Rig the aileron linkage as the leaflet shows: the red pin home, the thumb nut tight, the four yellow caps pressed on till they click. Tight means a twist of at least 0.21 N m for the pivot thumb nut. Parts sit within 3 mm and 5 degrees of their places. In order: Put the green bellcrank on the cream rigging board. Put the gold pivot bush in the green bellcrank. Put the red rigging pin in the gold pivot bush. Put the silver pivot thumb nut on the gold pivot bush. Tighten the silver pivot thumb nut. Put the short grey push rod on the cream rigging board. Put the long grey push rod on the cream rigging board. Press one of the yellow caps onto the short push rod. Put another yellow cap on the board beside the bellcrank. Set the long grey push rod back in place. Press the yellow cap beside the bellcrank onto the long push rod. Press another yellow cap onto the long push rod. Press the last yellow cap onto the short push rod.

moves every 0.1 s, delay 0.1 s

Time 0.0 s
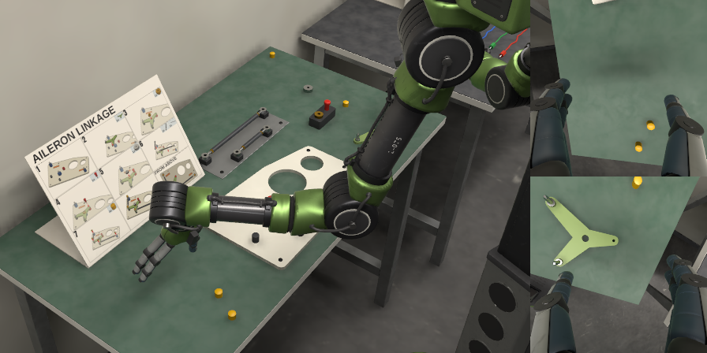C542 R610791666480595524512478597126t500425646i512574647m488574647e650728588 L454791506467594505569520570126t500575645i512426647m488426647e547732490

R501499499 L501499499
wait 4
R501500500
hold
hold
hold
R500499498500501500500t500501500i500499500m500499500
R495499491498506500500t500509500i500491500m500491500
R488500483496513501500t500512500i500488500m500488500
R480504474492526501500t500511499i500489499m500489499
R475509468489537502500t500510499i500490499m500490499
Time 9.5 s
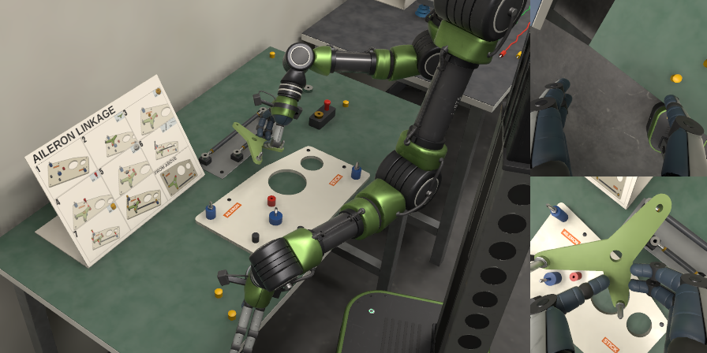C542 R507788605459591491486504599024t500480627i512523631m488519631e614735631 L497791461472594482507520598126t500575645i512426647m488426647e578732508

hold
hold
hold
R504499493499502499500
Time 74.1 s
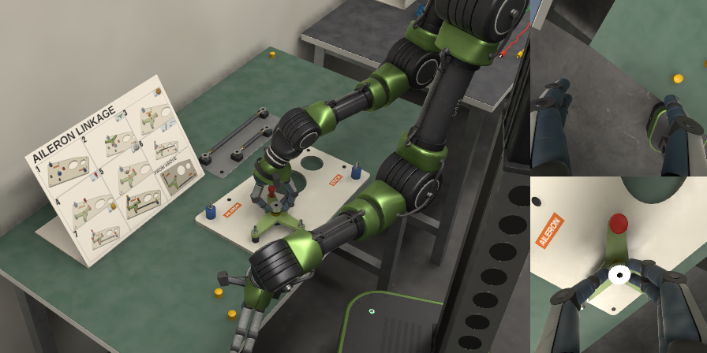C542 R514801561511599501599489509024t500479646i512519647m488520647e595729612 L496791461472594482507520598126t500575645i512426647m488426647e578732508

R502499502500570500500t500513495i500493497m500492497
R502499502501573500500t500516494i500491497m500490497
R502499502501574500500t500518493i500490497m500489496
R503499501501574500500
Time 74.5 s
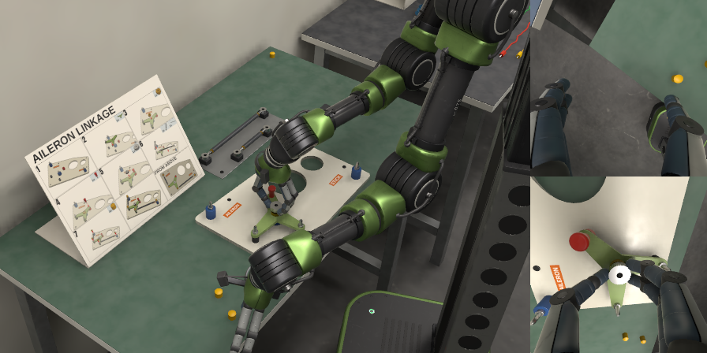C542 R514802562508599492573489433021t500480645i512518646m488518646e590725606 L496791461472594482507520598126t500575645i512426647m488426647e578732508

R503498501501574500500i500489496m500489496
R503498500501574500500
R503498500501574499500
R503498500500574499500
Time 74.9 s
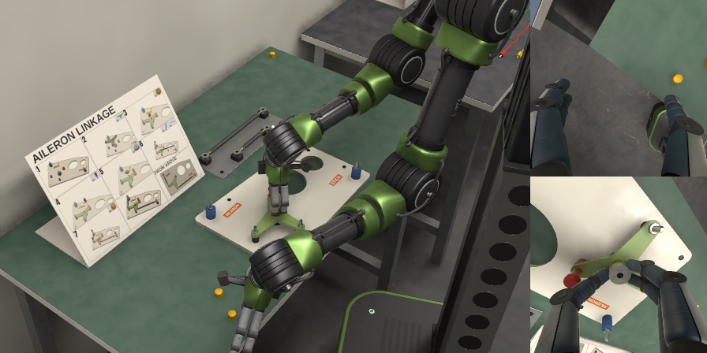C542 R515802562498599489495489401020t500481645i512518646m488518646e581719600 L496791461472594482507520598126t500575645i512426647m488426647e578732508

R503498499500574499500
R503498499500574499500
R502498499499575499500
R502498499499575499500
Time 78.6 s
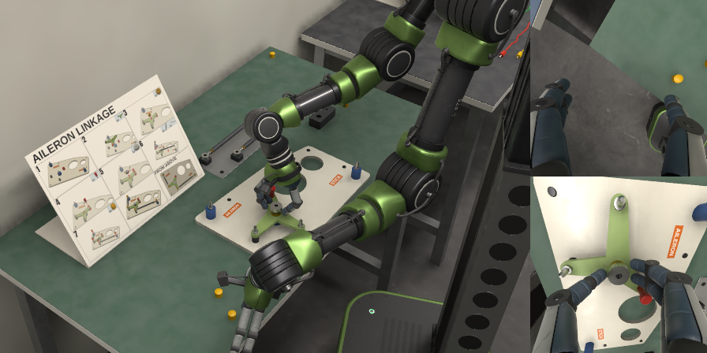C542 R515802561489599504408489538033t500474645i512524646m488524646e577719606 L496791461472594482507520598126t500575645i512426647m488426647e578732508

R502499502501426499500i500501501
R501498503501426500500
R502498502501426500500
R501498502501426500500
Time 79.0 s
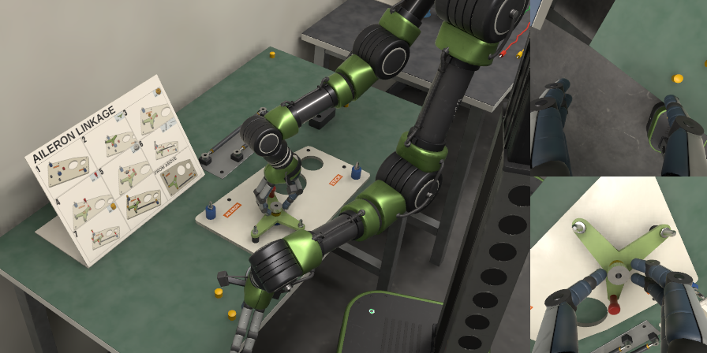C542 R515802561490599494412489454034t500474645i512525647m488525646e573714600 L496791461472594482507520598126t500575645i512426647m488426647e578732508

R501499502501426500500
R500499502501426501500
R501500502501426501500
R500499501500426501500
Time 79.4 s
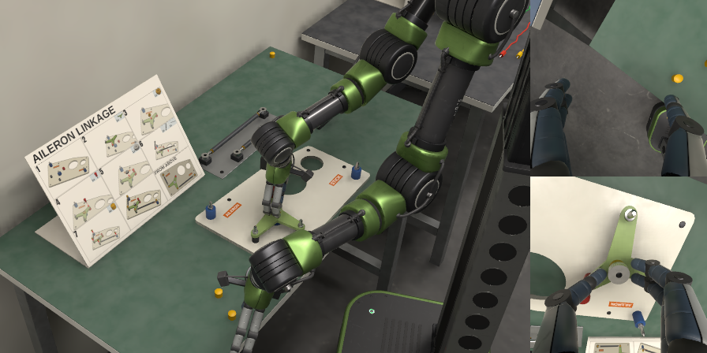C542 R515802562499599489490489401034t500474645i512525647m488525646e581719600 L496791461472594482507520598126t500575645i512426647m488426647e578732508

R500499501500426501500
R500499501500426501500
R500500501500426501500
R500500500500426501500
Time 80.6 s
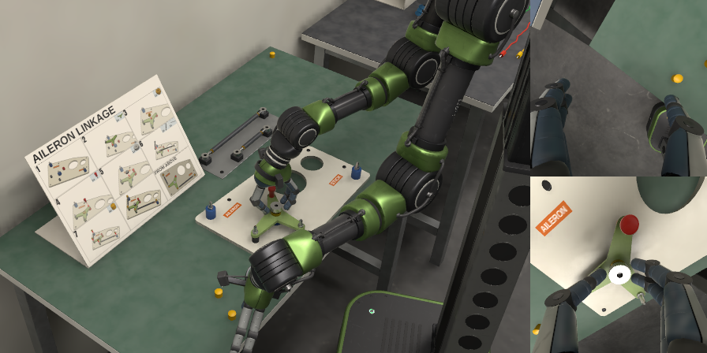C542 R514802561509599505590490541034t500474645i512525647m488525646e596729613 L496791461472594482507520598126t500575645i512426647m488426647e578732508

hold
R501499501500504500500t500504501i500494500m500496501
R501499501500509500500
R501499501500519500500t500505500i500494500m500495500
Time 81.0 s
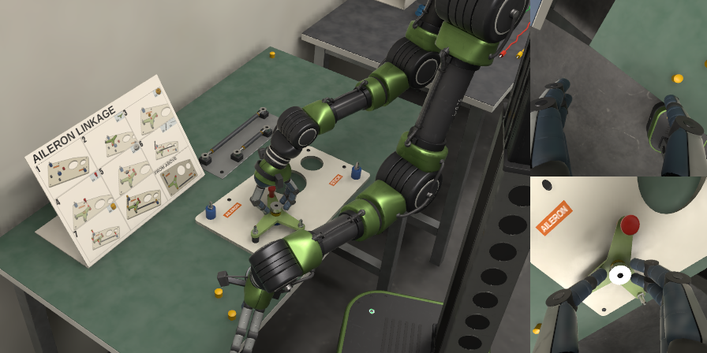C542 R514802561510599504592490538028t500477646i512521647m488522647e596729613 L496791461472594482507520598126t500575645i512426647m488426647e578732508

R502499502500531500500t500502500i500499500m500499500
R502499502500547500500t500506498i500495499m500495499
R502499502500561500500t500512496i500491497m500491497
R502499502500570500500t500517494i500488496m500488496
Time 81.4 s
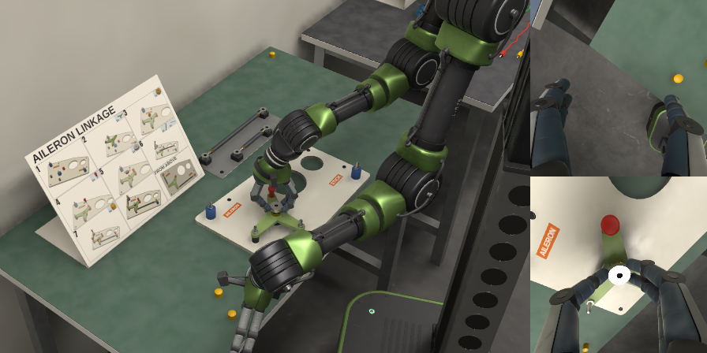C542 R514802561511599500599489501023t500479646i512518647m488520647e595729612 L496791461472594482507520598126t500575645i512426647m488426647e578732508

R502499502500573500500t500516494i500490496
R502499501501574501500i500491497m500490497
R502499501501574500500t500514495
R503499501501574500500m500491497
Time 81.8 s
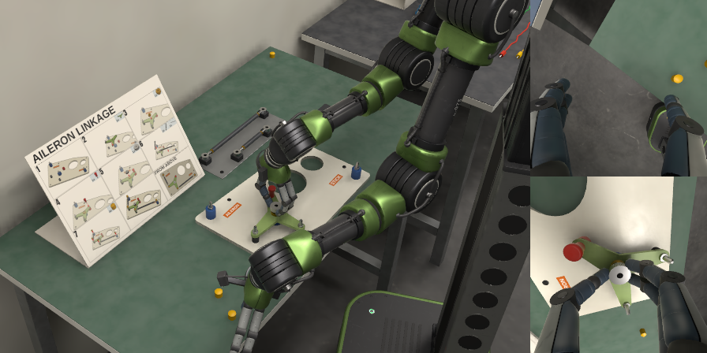C542 R514802562506599490557489419021t500480645i512518646m488519646e588724604 L496791461472594482507520598126t500575645i512426647m488426647e578732508

R503499501501574499500t500513495
R502499500501574499500
R502498500500574499500
R502498500500574499500
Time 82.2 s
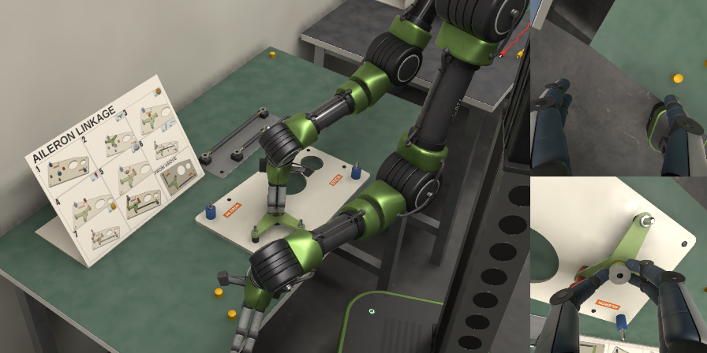C542 R515802562496599490474489404021t500480645i512517646m488518646e579717599 L497791461472594482507520598126t500575645i512426647m488426647e578732508

R502498500500575499500
R502499499499575499500t500515495m500490497
R501499499499575499500
R501498499499574499500
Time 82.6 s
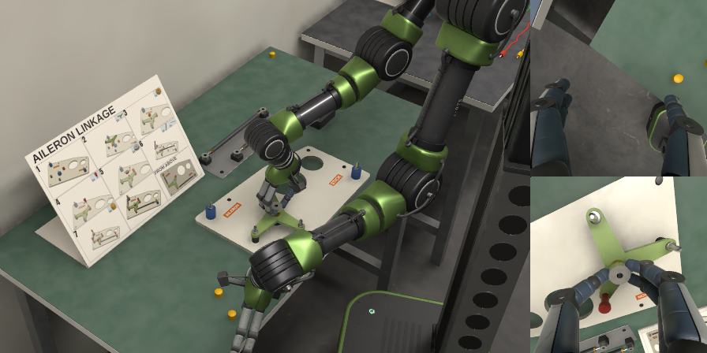C542 R515802562489599496410489459021t500480645i512517646m488518646e574715600 L497791461472594482507520598126t500575645i512426647m488426647e578732508

R501498499499574499500
R500499499498574500500
R500499499498575500500
R500499500498575500500
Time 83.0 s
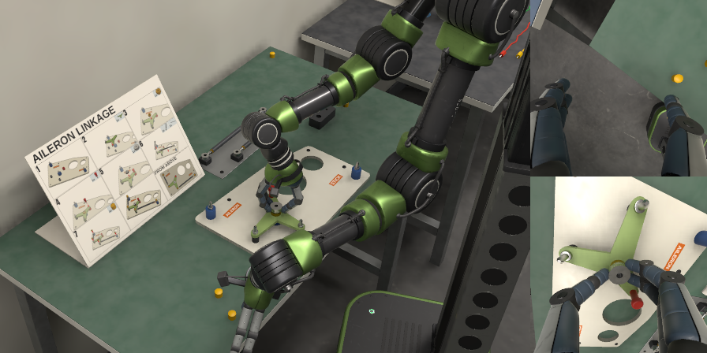C542 R515802561490599506410488543021t500480645i512517646m488518646e577719606 L496791461472594483507520598126t500575645i512426647m488426647e578732508

R499499500498575500500
R499499500498575501500
R499499501499575501500t500514495m500491497
R499499501499574501500
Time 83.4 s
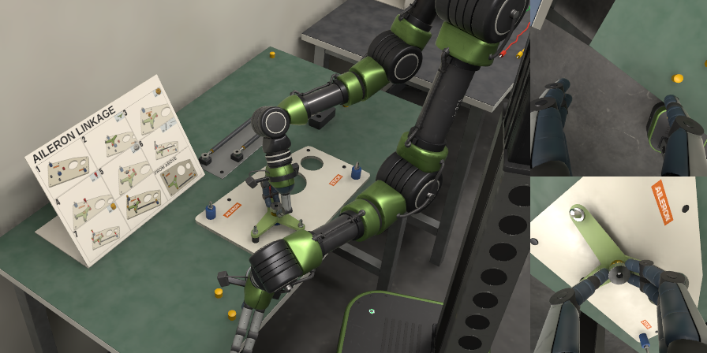C542 R515802561498599512476488596021t500480645i512517646m488518646e586725612 L496791461472594483507520598126t500575645i512426647m488426647e578732508

R500499501499574501500
R500499502499571502500
R500499502499567502500
R500499501499550502500
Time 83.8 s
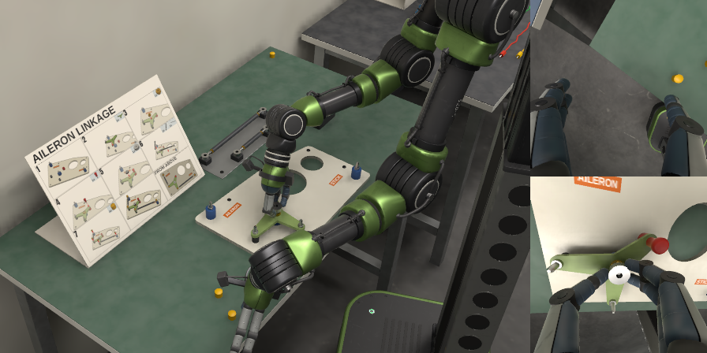C542 R514802561507599509556488582021t500479645i512517646m488518646e594729614 L496791461472594483507520598126t500575645i512426647m488426647e578732508

R500499501499529502500
hold
hold
hold
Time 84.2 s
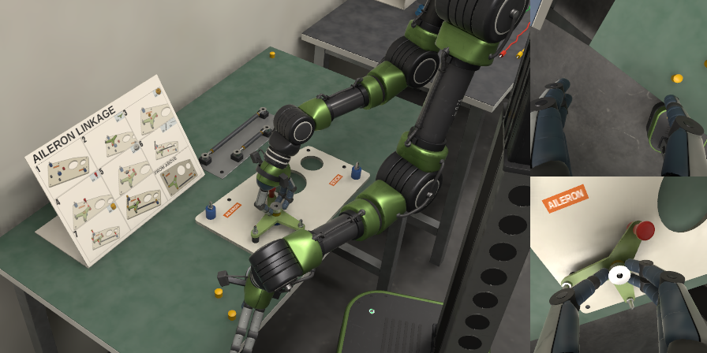C542 R514802561508599507575489565021t500480645i512517646m488518646e595729614 L496791461472594482507520598126t500575645i512426647m488426647e578732508

hold
R501499501500496500500t500509497i500494498m500494498
R501499501500491500500t500502500i500498500m500498500
R502499501500481500500t500499500i500501500m500501500
R502499500500469500500t500497500i500502500m500502500
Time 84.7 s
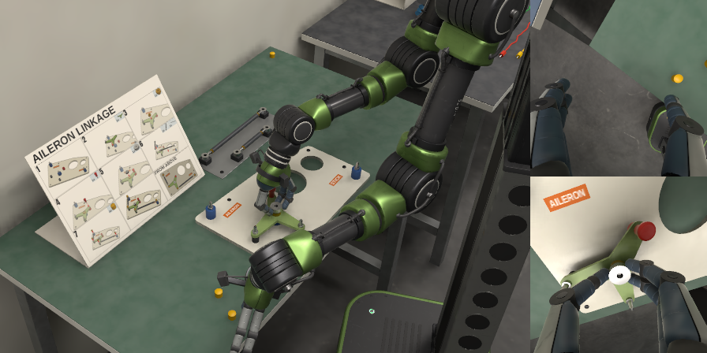C542 R514802561508599507573489568022t500479645i512518647m488519646e595729614 L496791461472594482507520598126t500575645i512426647m488426647e578732508

R502499500500453500500t500497500i500503500m500504500
R502499500500440500500t500496500i500504500m500504500
R502499500499432500500
R502499499499429500500i500503500m500502500
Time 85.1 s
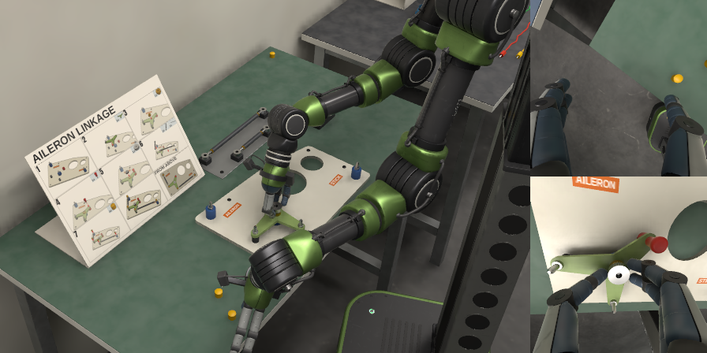C542 R515802562503599511523488597031t500475646i512521647m488523647e591727614 L496791461472594482507520598126t500575645i512426647m488426647e578732508

R502498499499428500500t500500499i500503500m500502500
R502498500499428500500t500501500
R502499501499428499500t500501500
R502499501500428499500t500500501
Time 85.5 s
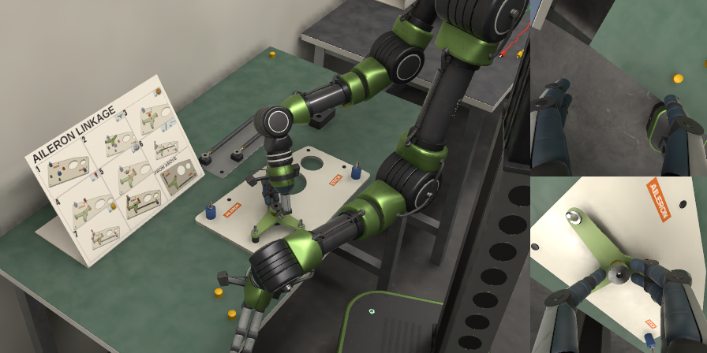C542 R515802561493599509443489581034t500474645i512525647m488525647e582722610 L496791461472594482507520598126t500575645i512426647m488426647e578732508

R502499502500428499500
R503498502501428499500t500499500
R503498502501428499500
R502498502501427500500
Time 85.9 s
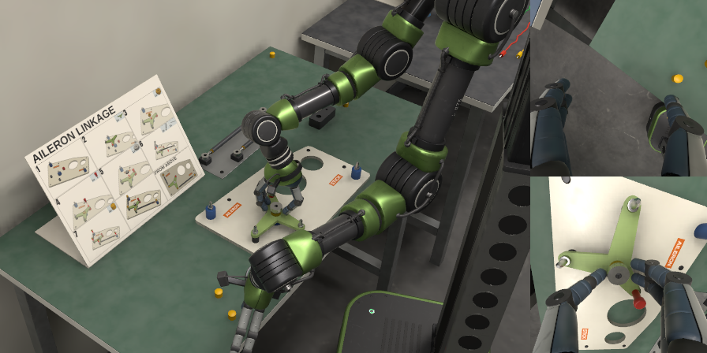C542 R515802561489599500401489510034t500474646i512525647m488525647e574716603 L496791461472594482507520598126t500575645i512426647m488426647e578732508

R502499502501427500500
R501499502501428500500
R501499502501428500500
R500499502501428500500
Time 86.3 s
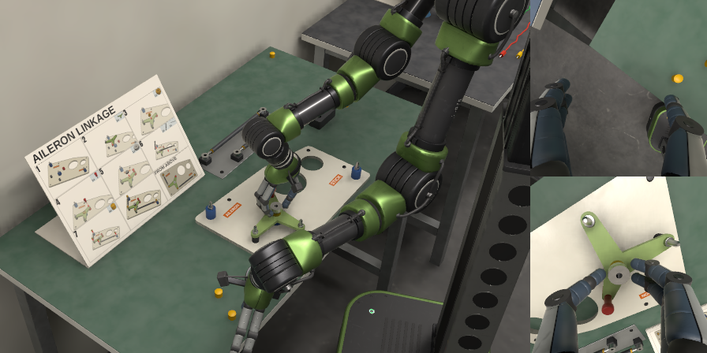C542 R515802562492599492428489432035t500473645i512525647m488525647e575715599 L496791461472594482507520598126t500575645i512426647m488426647e578732508

R501499502501428500500
R501499502501428500500
R500499501500428501500
R500499501500427501500
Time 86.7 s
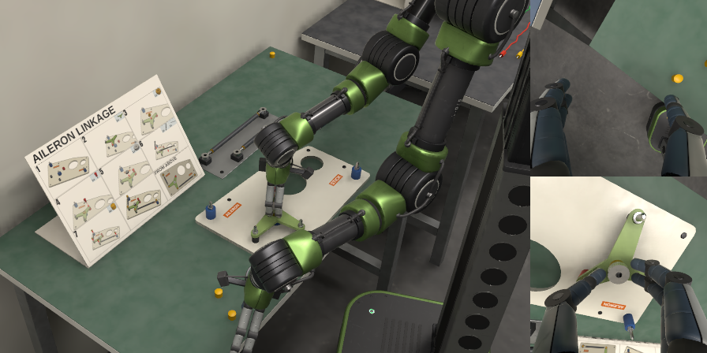C542 R515802562501599489504489401035t500473645i512525647m488525647e582720601 L496791461472594482507520598126t500575645i512426647m488426647e578732508

R500499500500427501500
R500499501500431501500
R500499501500452502500
R501499501500475502500
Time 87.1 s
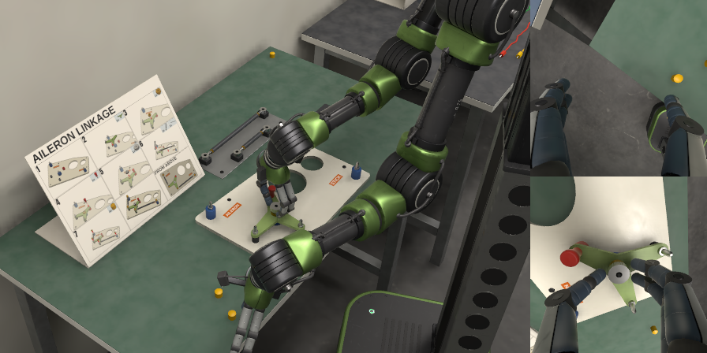C542 R514802562509599493571488430035t500473645i512525647m488525647e589724605 L496791461472594482507520598126t500575645i512426647m488426647e578732508

hold
R501500500
hold
hold
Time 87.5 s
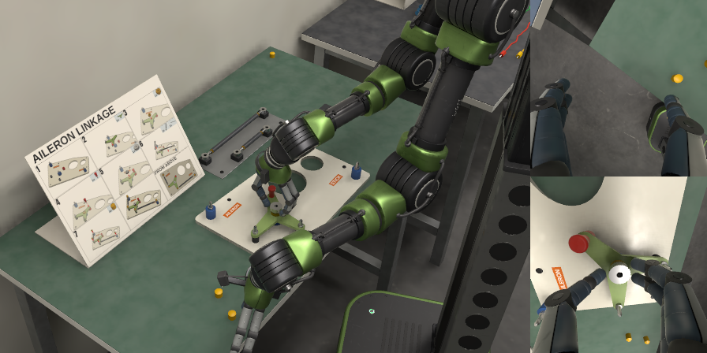C542 R514802562509599495584490447035t500473645i512525647m488525647e591726607 L496791461472594482507520598126t500575645i512426647m488426647e578732508

R502499501500504500500t500508500i500491500m500491500
R502499501500509500500t500503499i500498499m500498499
R502499501500519500500t500512496i500491497m500491497
R502499501500531500500t500505500i500495500m500495500
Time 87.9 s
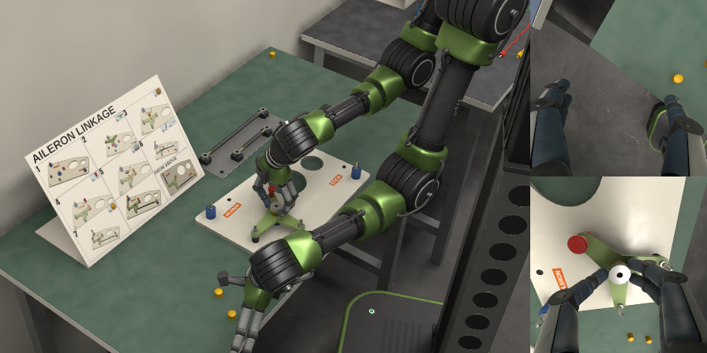C542 R514802562508599494581490442026t500478645i512520646m488521646e591726606 L496791461472594482507520598126t500575645i512426647m488426647e578732508

R502499501499547500500t500498501i500497501m500500501
R502499501500560500500t500507498i500496499m500496499
R503500501500568500500t500518492i500489495m500488495
R502499501501571500500t500526487i500483492m500482492
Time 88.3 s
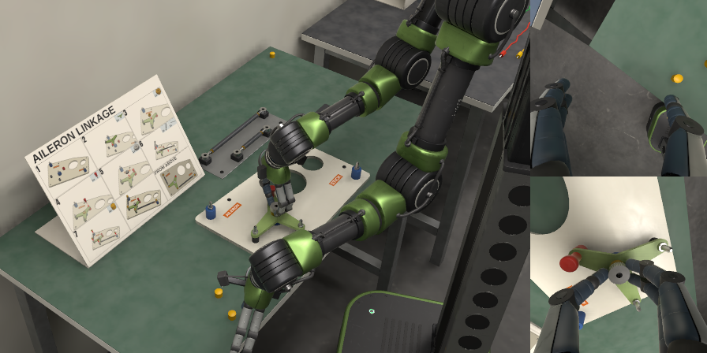C542 R515802562504599490538489408022t500479645i512517646m488519646e584721602 L496791461472594482507520598126t500575645i512426647m488426647e578732508

R502499500500572499500
R502498500500572499500t500525489i500482493m500481493
R502498499500572499500t500524489
R502498499500572499500
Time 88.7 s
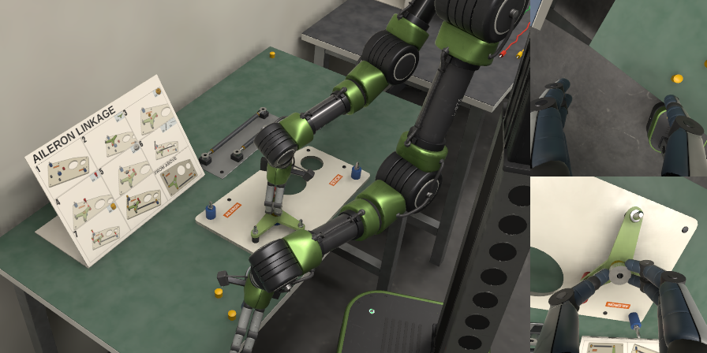C542 R515802562495599490456489411019t500481644i512517645m488518645e576715599 L496791461472594482507520598126t500575645i512426647m488426647e578732508

R502498499500572499500
R501498499499573500500
R501498499499573500500
R500498499499573500500
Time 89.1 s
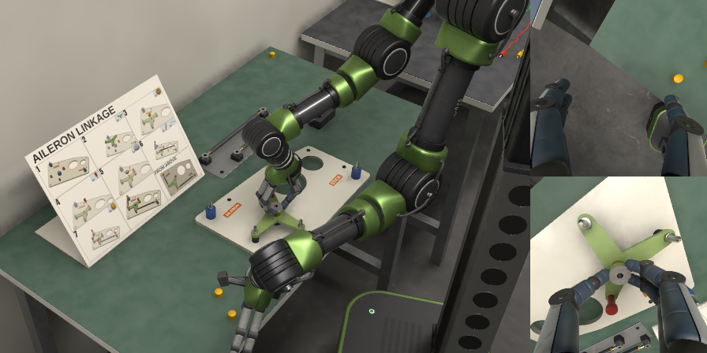C542 R515802562489599498404489475019t500481644i512517645m488518646e574715602 L496791461472594482507520598126t500575645i512426647m488426647e578732508

R500498499499572500500
R500498499499573500500
R499498500498573500500
R499498500498573500500
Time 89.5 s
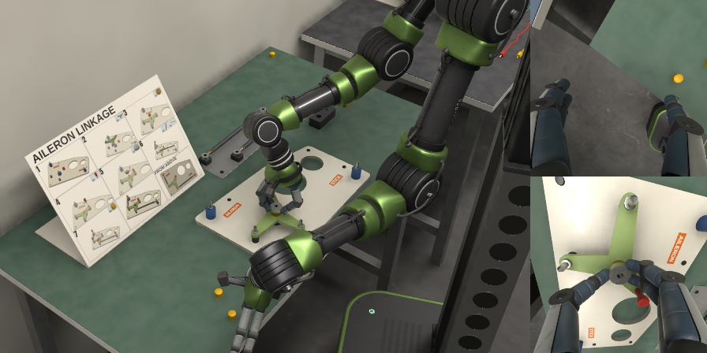C542 R515802561491599508418488556020t500481644i512517646m488518646e579721608 L496791461472594483507520598126t500575645i512426647m488426647e578732508

R499498501498573501500
R501499502499571501500i500484494m500479491
R503499502499558501500i500487494m500477490
R505499501500481500500i500488494m500479491
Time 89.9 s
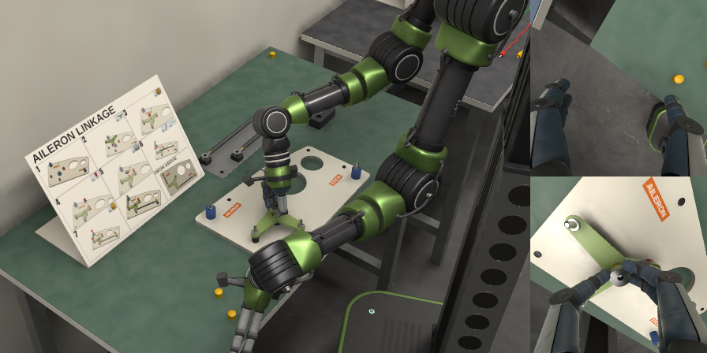C542 R513802561499599511486489598016t500483643i512510644m488521647e588726612 L496791460472594483507520598126t500575645i512426647m488426647e578732508

R506499501
hold
hold
hold
